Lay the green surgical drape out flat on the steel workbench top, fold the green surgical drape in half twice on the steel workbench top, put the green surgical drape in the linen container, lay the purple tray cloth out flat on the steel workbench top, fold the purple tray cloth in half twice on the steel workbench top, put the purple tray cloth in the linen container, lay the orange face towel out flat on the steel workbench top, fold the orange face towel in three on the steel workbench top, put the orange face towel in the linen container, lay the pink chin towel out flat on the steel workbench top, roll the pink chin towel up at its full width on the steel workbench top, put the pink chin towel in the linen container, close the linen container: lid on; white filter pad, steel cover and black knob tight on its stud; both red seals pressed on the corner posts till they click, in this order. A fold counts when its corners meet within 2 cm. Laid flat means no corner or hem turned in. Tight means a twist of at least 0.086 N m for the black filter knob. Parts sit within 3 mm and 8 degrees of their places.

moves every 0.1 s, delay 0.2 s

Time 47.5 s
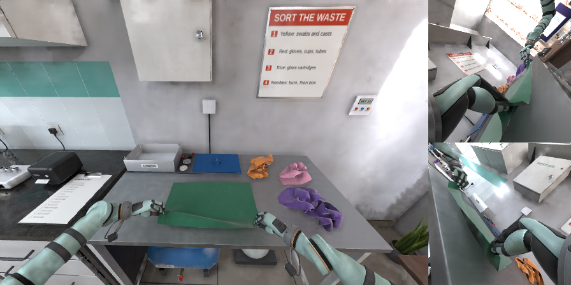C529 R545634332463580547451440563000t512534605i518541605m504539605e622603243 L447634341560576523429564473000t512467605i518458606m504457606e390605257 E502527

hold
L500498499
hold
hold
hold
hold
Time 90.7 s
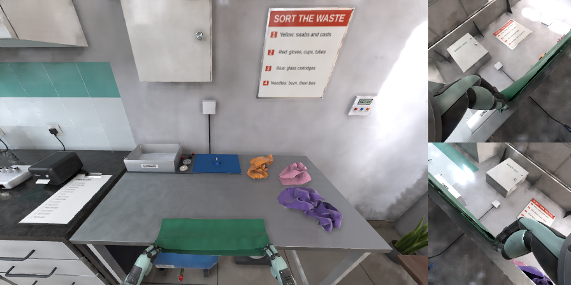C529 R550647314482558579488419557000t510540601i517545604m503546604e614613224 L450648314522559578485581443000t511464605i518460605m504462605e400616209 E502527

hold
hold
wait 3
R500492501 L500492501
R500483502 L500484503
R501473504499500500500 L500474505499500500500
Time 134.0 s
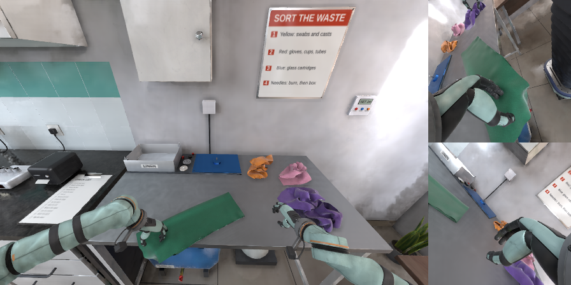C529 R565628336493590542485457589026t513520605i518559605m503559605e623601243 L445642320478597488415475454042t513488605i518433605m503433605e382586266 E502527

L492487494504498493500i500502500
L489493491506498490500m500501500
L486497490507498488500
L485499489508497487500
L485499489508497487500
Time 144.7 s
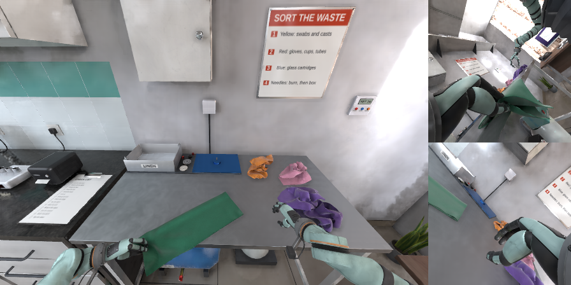C529 R565628336493590542485457589026t513520605i518559605m503559605e623601243 L438647315566570528436571472000t512469605i517457606m503457606e396616228 E502527

hold
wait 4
L499493500499500502500
L497487500498500504500
L495482501497500507500
L493478504496501510500
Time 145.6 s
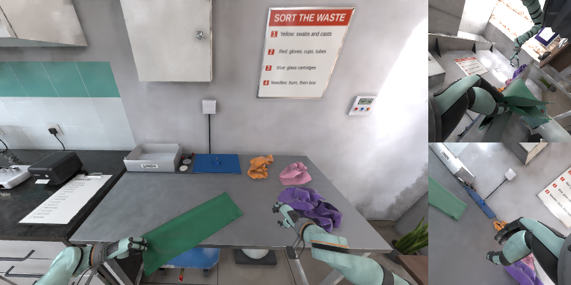C529 R565628336493590542485457589026t513520605i518559605m503559605e623601243 L438645315564572527434569471000t512469605i517457606m503457606e395615228 E502527

L491478506496502510500
L489481509497503508500
L487484514498504508500
L486485517498505508500
L486486519498505507500
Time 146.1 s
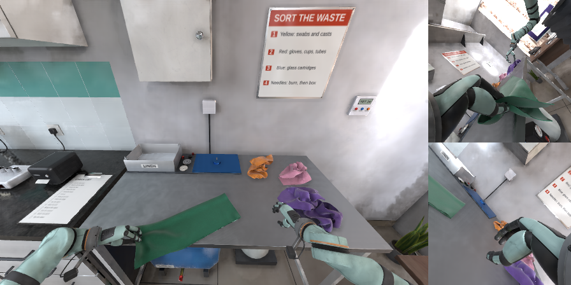C529 R565628336493590542485457589026t513520605i518559605m503559605e624601243 L432635319552583520422555470000t512469605i517457606m503457606e385606233 E502527

L486487521498505507500
L488488522497505508500
L489489522498505508500
L491491522499505507500
L492492522499506506500
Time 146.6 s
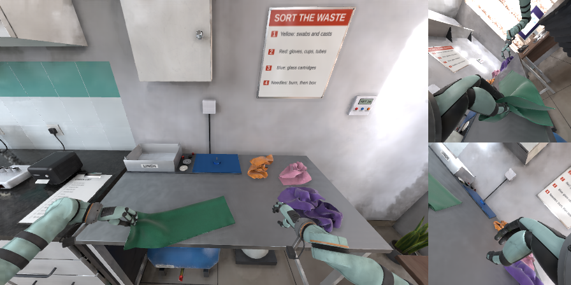C529 R565628336493590542485457589026t513520605i518559605m503559605e624601243 L424629331540591510412541477000t512469605i517457606m503457606e381595252 E502527

L493493522499507505500
L495494523500508504500
L495495524500508504500
L496496524500507505500
L497496518500505504500
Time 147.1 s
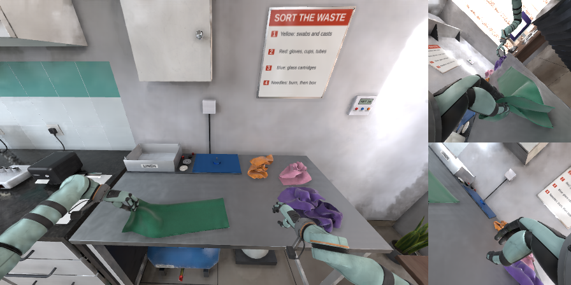C529 R565628336493590542485457589026t513520605i518559605m503559605e624601242 L420627343534594504407534488000t512469605i517457606m503457606e385591267 E502527

L499497511500504503500
L500498505
hold
hold
hold
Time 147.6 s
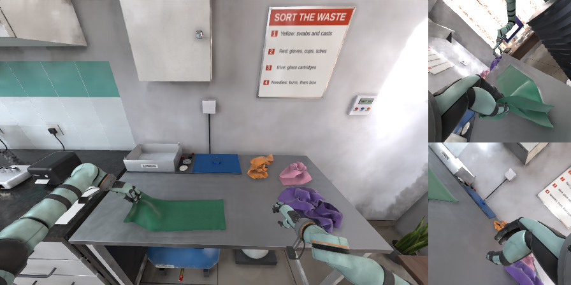C529 R565628335493590542485457589026t513520605i518559605m503559605e623601242 L419626350529596501405529495000t512469605i517457606m503457606e392586280 E502527

hold
hold
L504493499500500501500
L508487499500500502500
L513480499500501503500
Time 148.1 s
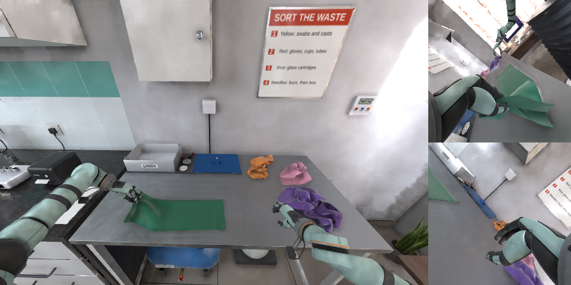C529 R565628335493590542485457589026t513520605i518559605m503559605e624601242 L419626350529596501404529495000t512469605i517457606m503457606e392586280 E502527

L518475499500501504500
L522474499500501504500
L524476499500501504500
L525480500500501504500
L527483500500501505500
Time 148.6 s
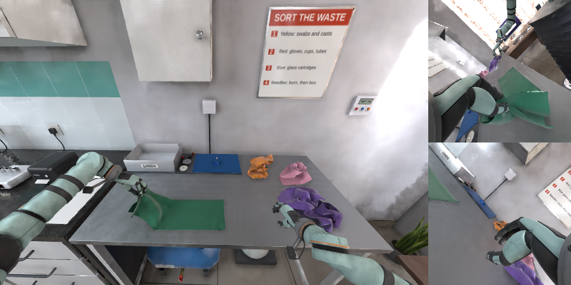C529 R565628335493590542485457589026t513520605i518559605m503559605e624601242 L428615351522598501403522496000t512469605i517457606m503457606e390583280 E502527

L528485500500500505500
L530487500500500506500
L532488500500501506500
L532489500500501506500
L533490500500500506500
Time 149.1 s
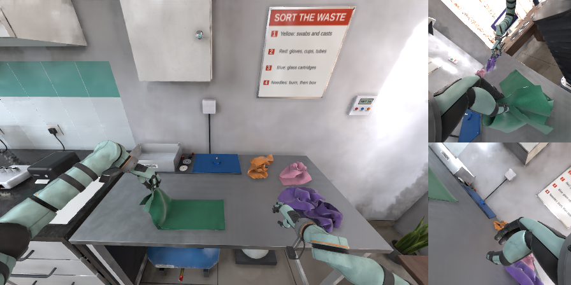C529 R565628335493590542485457589026t513520605i518559605m503559605e624601242 L445606351510599500401510497000t512469605i517457606m503457606e394578286 E502527

L533492500500500506500
L532494500500500506500
L531497501500500506500
L531501500500500505500
L531505499500500505500
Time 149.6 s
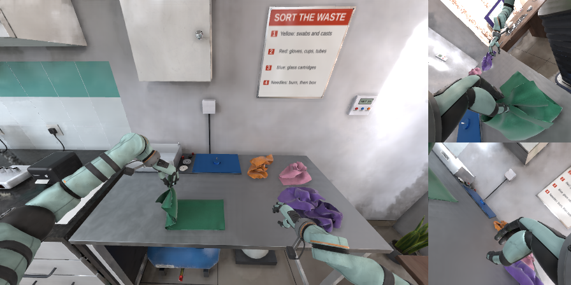C529 R565628335493590542485457589026t513520605i518559605m503559605e623601242 L461603352499600499400499497000t512469605i517457606m503457606e400575293 E502527

L531508499501500506500
L530511500501500506500
L529513500500500506500
L529514500500500506500
L528514500501500506500
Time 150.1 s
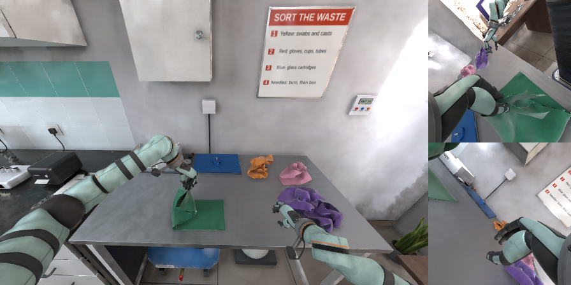C529 R565628335493590542485457589026t513520605i518559605m503559605e623601242 L477609353487599499401487498000t512469605i517457606m503457606e412575300 E502527

L526515499501500506500
L525516499500500506500
L524517500500500506500
L523519500501500507500
L523521499501500507500
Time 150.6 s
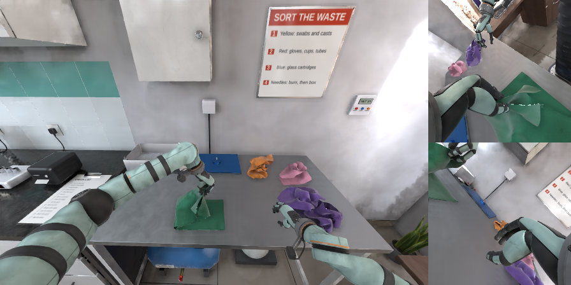C529 R565628335493590542485457589026t513520605i518559605m503559605e623601242 L492618353475597498403475498000t512469605i517457606m503457606e427576305 E502527

L521522500501500507500
L519522500501500506500
L514518500501500505500
L508512499501500503500
L503505499
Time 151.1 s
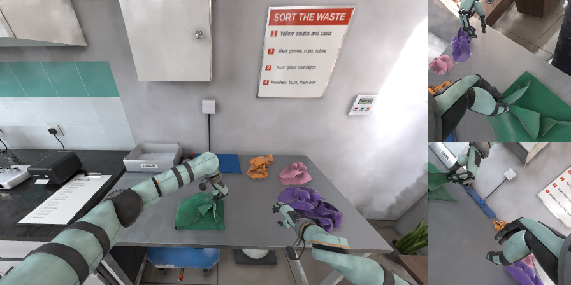C529 R565628335493590542485457589026t513520605i518559605m503559605e623601242 L504630354463593498407463498000t512469605i517457606m503457606e444578306 E502527

L500500499500500500500
hold
hold
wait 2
L498499498
hold
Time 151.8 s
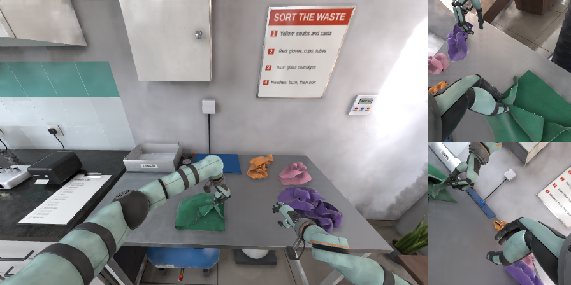C529 R565628335493590542485457589026t513520605i518559605m503559605e623601242 L505633354461592499408461498000t512469605i517457606m503457606e449579306 E502527

hold
hold
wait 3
L500500496
L501502493500500499500
L502505491500500497500
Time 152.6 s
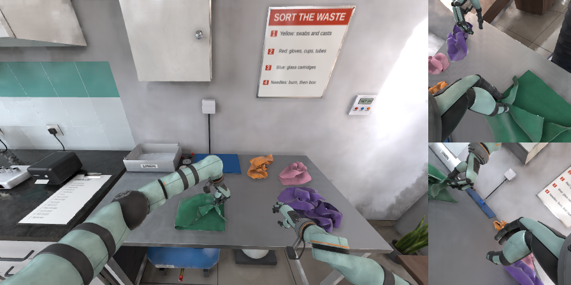C529 R565628335493590542485457589026t513520605i518559605m503559605e623601242 L505633354461592499408461498000t512469605i517457606m503457606e448579306 E502527

L503507490500500497500
L504508492500500497500
L504508496
L503508500500500499500
L503508502500500499500
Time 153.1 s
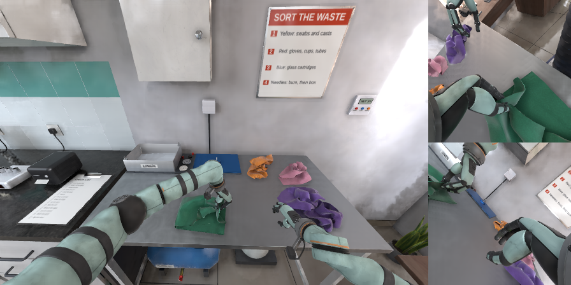C529 R565628335493590542485457589026t513520605i518559605m503559605e623601242 L507637350464593499407464498000t512469605i517457606m503457606e446582305 E502527

L503506504500500496500
L501503506501500493500
L500501505501500493500
L499500504500500495500
L499500502500500497500
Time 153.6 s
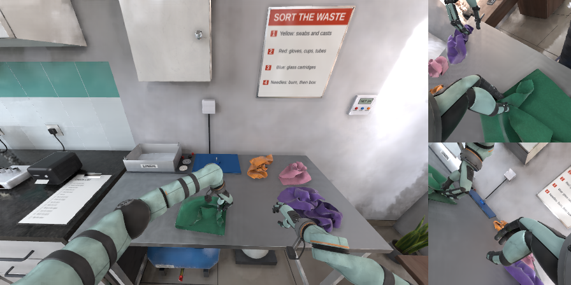C529 R565628335493590542485457589026t513520605i518559605m503559605e623601242 L509641353471596499404471498000t512469605i517457606m503457606e448585304 E501527

hold
hold
hold
L500498499
Lt502482494i500511496m500505497
L501497499t501495497i501499499m500497498
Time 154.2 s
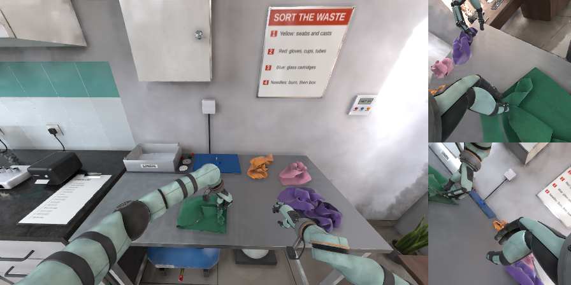C529 R565628335493590542485457589026t513520605i518559605m503559605e623601242 L510642354475597499403475498000t512469605i517457606m503458606e449585303 E502527

L502497498t500497499i500498500m500497499
L501497498t500503499i499492499m501492499
Lt500510499i499484499m501486500
Lt500512499i500482498
Lt500508499i500489499m500493500
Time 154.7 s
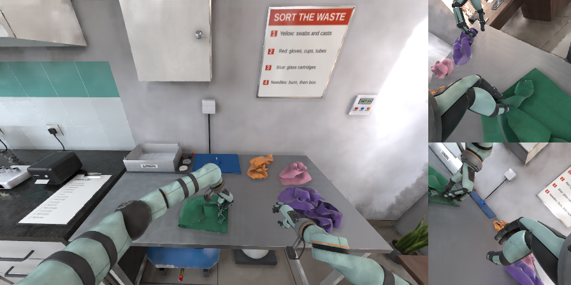C529 R565628335493590542485457589026t513520605i518559605m503559605e623601242 L511641354475597499403475498003t512470605i518455606m503454605e449585303 E502527

Lt500503500i500497500
L499498499i500502501
L503495499
L506490499t500496500i500499500
L502482499t501491498i500502499m500502499
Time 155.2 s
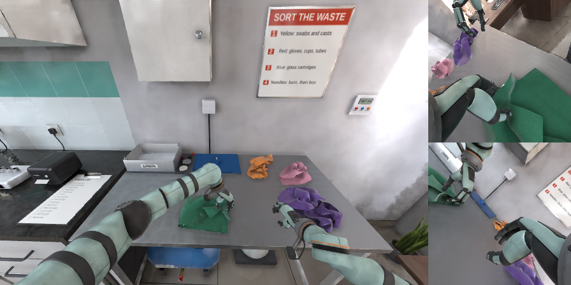C529 R565628335493590542485457589026t513520605i518559605m503559605e623601242 L511641354475597499403475498025t513480604i517441605m504442605e449585303 E502527

L496476499t500501500i500501500m500499500
L483474500500499499500t500502500m500500501
L471476500500498498500t500503501m500501501
L464485500500495496500t500499500m500501500
L461495499500493495500t501493499i500504499m500502499
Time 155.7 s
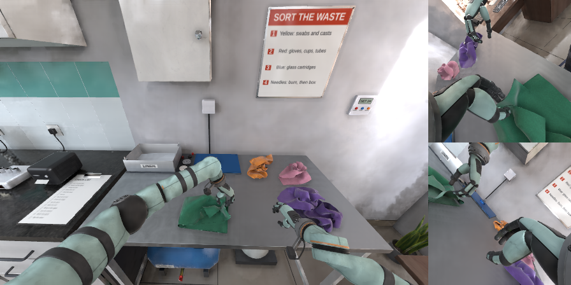C529 R565628335492590542485457589026t513520605i518559605m503559605e623601242 L509632354475597499403475497022t513477604i517443605m504442605e445582305 E502527

L458500499500492495500t500499500i500501500m500501500
L455502499500492495500t500496499i500504499m500502499e458505487
L452504499500492495500t499502501i500500501m500501501
L450506499500493495500t500499500i500501500m500501500
L459506500500494496500t500494499i500504499m500502500
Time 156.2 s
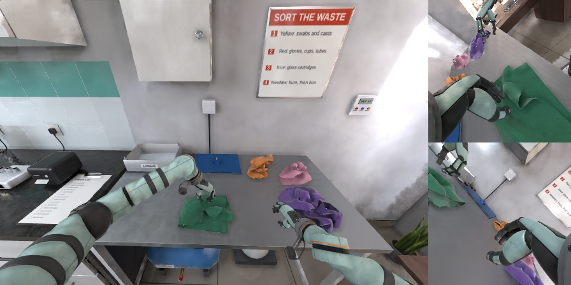C529 R565628335493590542485457589026t513520605i518559605m503559605e623601242 L486629354485599497403485483016t513474604i517446605m504445605e418585299 E502527

L471504500500496498500t500499500i500502500m500501500
L486501500t500495499i500504499m500503499
L496500500t500504501i500498501m500501500
L500499499
Lm500499501
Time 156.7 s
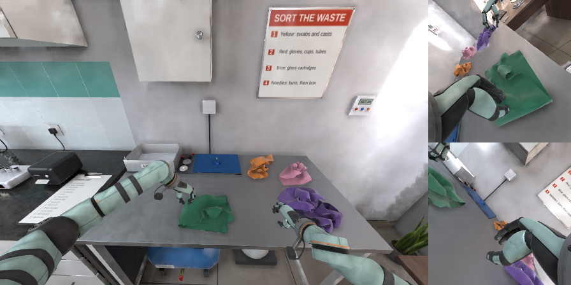C529 R565628335493590542485457589026t513520605i518559605m503559605e624601242 L470632354490599497404490475012t513472603i517448605m504446605e409587293 E502527

L500498499500499500500
L502497498500497500500
L506497497500494500500
L511496495500490500500
L515495493500487501500
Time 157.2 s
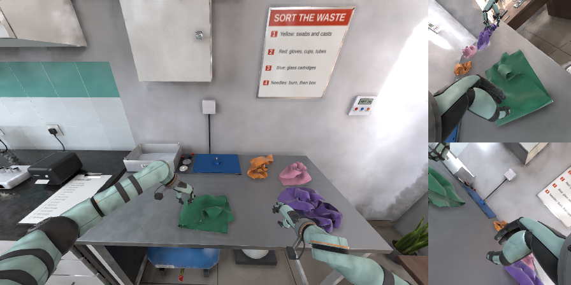C529 R565628335493590542485457589026t513520605i518559605m503559605e623601242 L470632354490599496404489473016t513475604i517446605m504446606e408587293 E502527

L516495492500485501500
L516495492499485501500
L516496491499485501500
L516497491500485501500
L516497491500485500500
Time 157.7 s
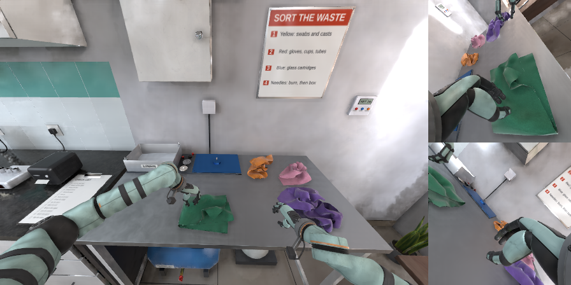C529 R565628335493590542485457589026t513520605i518559605m503559605e623601242 L478630351490599493414488451016t513475604i517446605m504446606e409586294 E502527

L516498490499485500500
L517498490499484501500
L517499489499484501500t500501500i500499500m500499500
L517499489499485501500
L518499489499485501500t500503500i500498500m500498500
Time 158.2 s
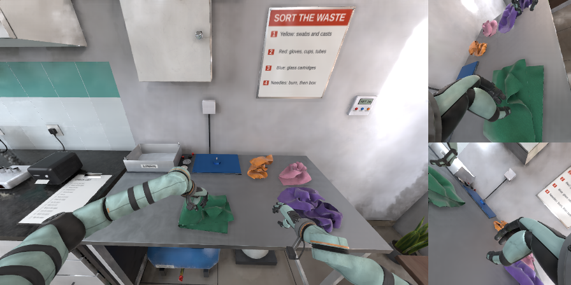C529 R565628335493590542485457589026t513520605i518559605m503559605e623601242 L488630346491599489432485428016t513475604i517446605m504446606e413586296 E502527

L520501488499485501500i500497500m500498500
L522503485498485501500m500498500
L522504484498485501500t500503500i500497500m500497500
L521505485498485501500
L519507486498485500500t500504500i500496500m500496500
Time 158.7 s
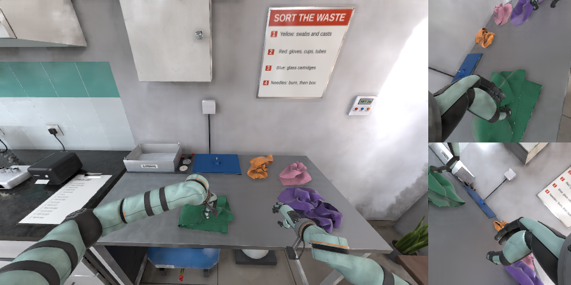C529 R565628335493590542485457589026t513520605i518559605m503559605e623601242 L500631338493598483459482411022t513478604i517443605m504444606e425588300 E502527

L516508488499485500500t500502500i500498500m500498500
L510509491499486501500t500504500i500496500m500496500
L505509495498489501500
L501511497499494500500
L499512498
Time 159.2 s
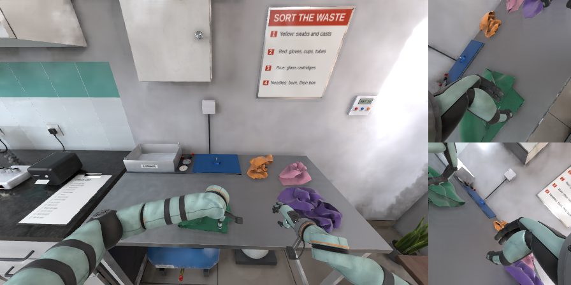C529 R565628335493590542485457589026t513520605i518559605m503559605e623601242 L509636332497598478485478404030t513482604i517439605m504439606e435591300 E502527

L499510499
L499507499
L499503499
hold
hold
